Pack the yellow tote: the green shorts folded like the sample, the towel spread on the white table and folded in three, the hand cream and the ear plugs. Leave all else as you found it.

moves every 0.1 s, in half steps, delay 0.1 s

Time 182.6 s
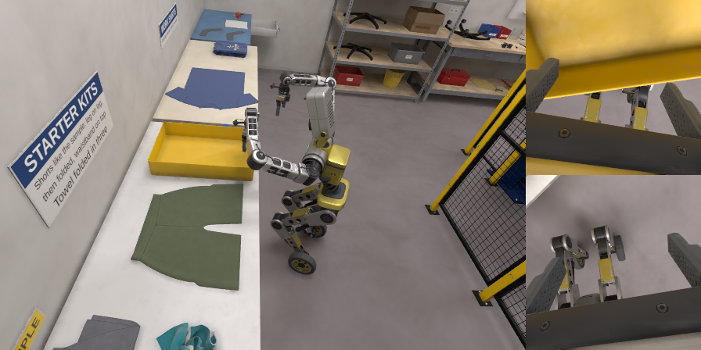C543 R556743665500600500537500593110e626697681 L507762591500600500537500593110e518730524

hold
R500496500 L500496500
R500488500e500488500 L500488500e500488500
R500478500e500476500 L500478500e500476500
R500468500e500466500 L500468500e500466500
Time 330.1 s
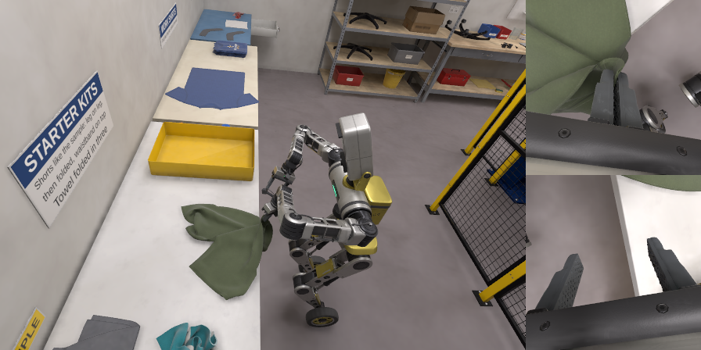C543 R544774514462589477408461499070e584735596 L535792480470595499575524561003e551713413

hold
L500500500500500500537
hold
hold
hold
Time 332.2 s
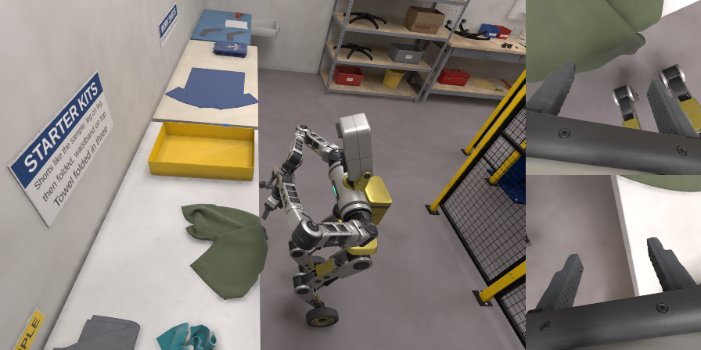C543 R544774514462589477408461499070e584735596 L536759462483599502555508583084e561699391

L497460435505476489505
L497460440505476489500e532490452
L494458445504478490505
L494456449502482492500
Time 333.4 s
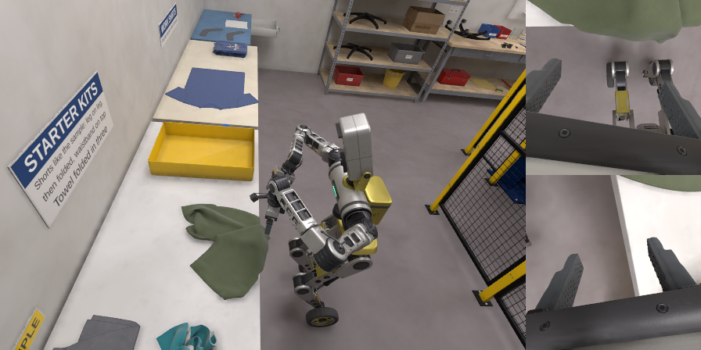C543 R544774514462589477408461499070e584735596 L533733431497600501520499598108e575694373

L493470470498492496500e511486497
L492472474498492496500
L494480482499494497500
L498490492
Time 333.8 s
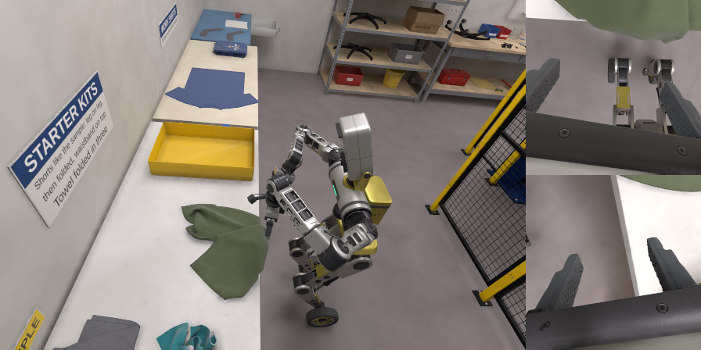C543 R544774514462589477408461499070e584735596 L531727426500600500515500599108e577692373

L499498497500498500500
hold
hold
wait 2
L500500500 B507500500
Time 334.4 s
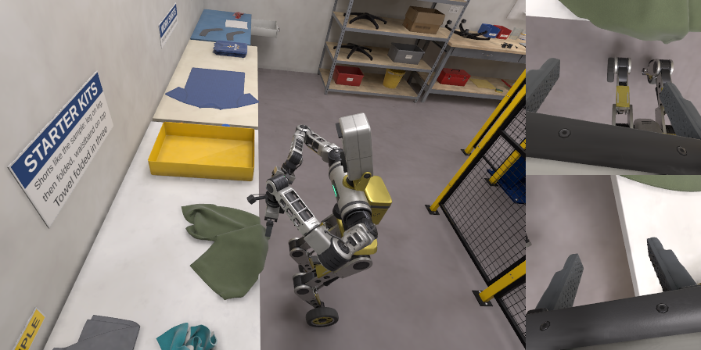C543 R544774514462590477408461499070e584735596 L531727425500600500514500599108e577692373

B519500500
B534500500
B546500500
B555500500
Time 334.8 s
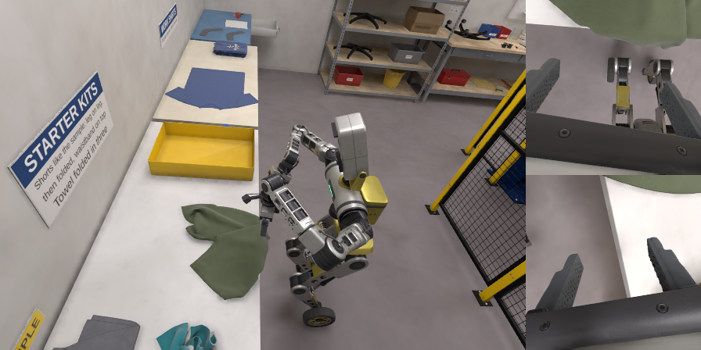C543 R534774514462589477408460499070e571735595 L522727425500600500514500599108e564692372

B560500500
B562500500
B561500500
B557500501
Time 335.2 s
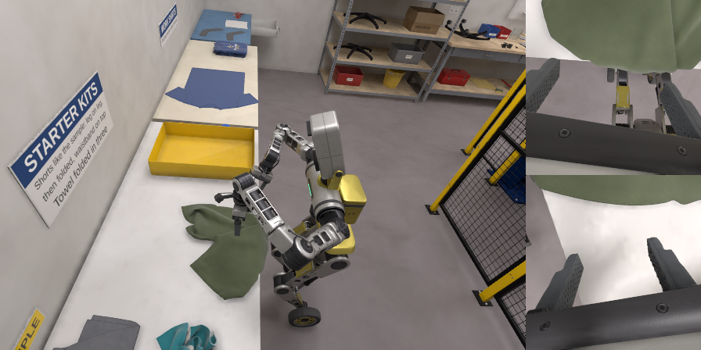C543 R508774513462590477408461499070e545735594 L496727424500600500514500599108e538692372

B550500501
B540500500
B527500500
B513500500
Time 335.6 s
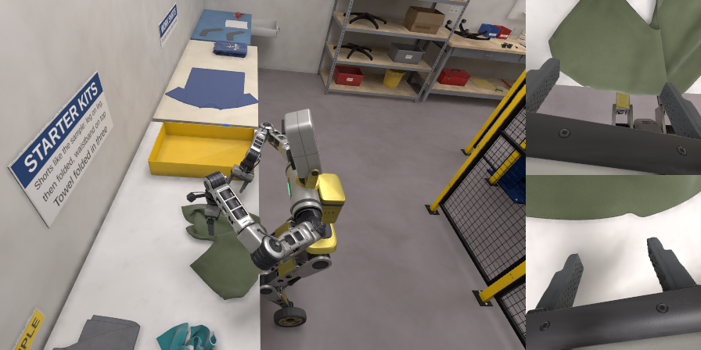C543 R488774512462590477408461498070e527735594 L475727423500600500514500599108e520692371

hold
hold
hold
hold
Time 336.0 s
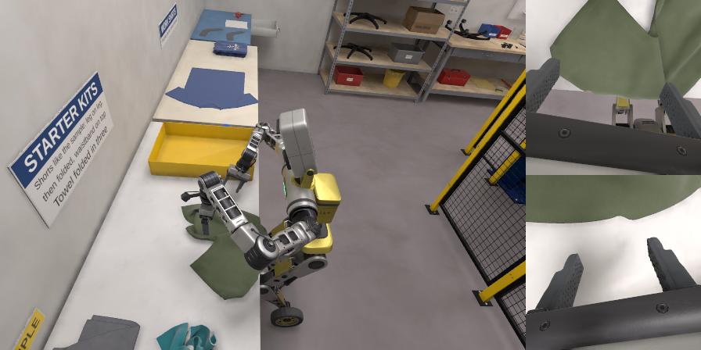C543 R487774512462589477408461498070e526735594 L474727423500600500514500599108e520692371

hold
hold
R501492514501500498500 L507514493500496500497
R503482530500500496500 L515530483500494500493
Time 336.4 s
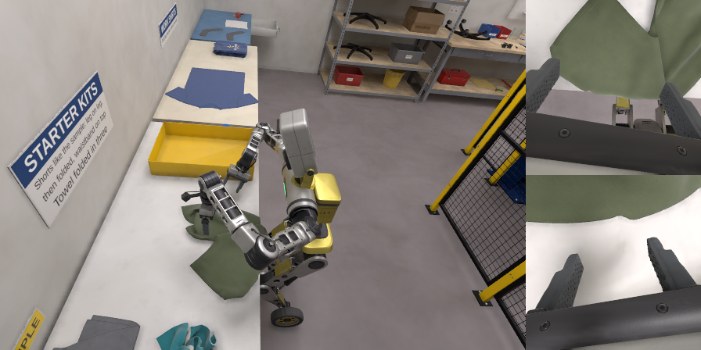C543 R487773513462590477408461498070e527734594 L474728423500600500513500599105e520693370

R505476538500502496500 L521540478500492500500
R504476543500502496500 L522542476500490500496
R504474547501502494500 L523546474500490500500
R505472550501500494500 L527550472500490500495
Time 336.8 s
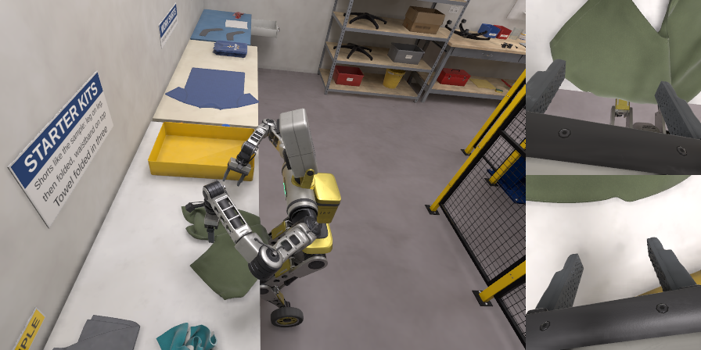C543 R487768522466591478406465499070e536730599 L479737418500600500506500600097e524698363

R505470553504500493500 L528554470500490500500
R505468557502502492500 L529556468500488500495
R504466559502502492500 L530558467500488500500e536526468
R506466560502502492500 L532560468500486500494
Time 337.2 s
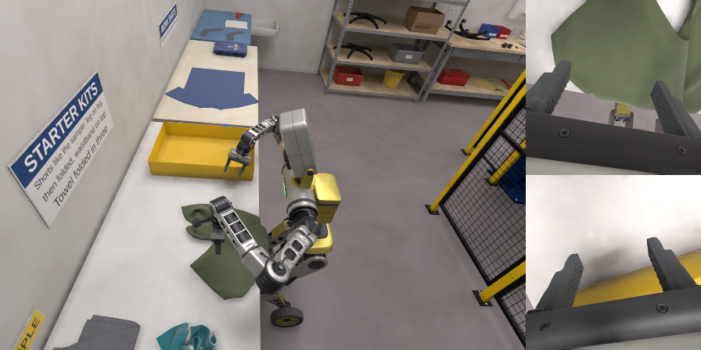C543 R488761534470593480405470499070e546726602 L485749411500600500498500600087e531704356

R506466560502502492500 L533560466500486500500
R505466561502502492500 L531562465501488498495
R505466561502502492500 L531560465500488500500
R507466561502502492500 L533560466498486499495
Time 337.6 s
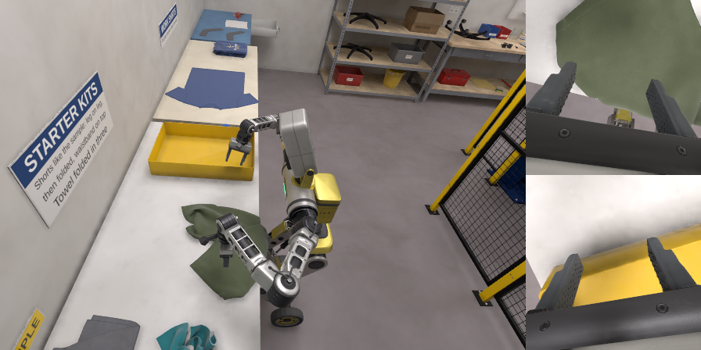C543 R489754547476595481403475500070e554723603 L492763404500600500488500599076e540712350

R506466560504502493500 L532558468498486499500
R505468557503500495500 L529558468500488500496
R504470554501500494500 L528554470500490500500
R505470553502502492500 L528552470500490500496
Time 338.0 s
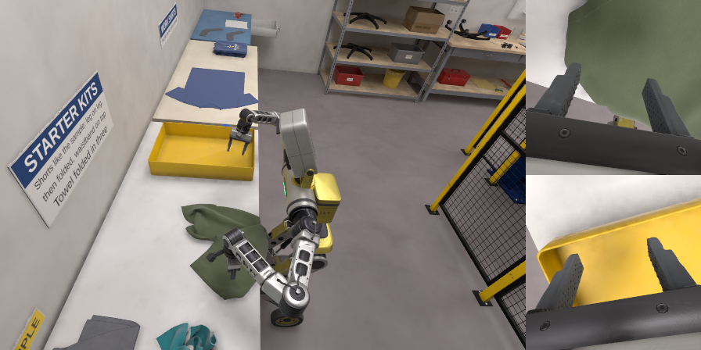C543 R490747559480596483402480500070e558722603 L499775397500600500479500598067e549719346

R503472549 L524548472500490500500
R503476544503502495500 L522544476500490500497
R504478540501502494500 L521538478500492500500
R503480533501500494500 L519534481500492500500
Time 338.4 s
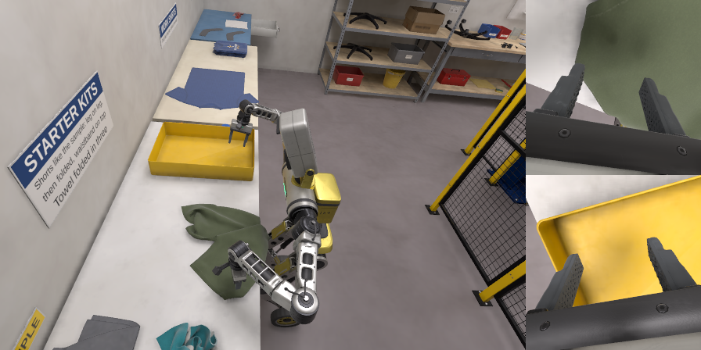C543 R491741569484597484401484501070e558722603 L504784392500600500472500596060e558723344

R502488520 L512520488
hold
hold
hold
L497512501
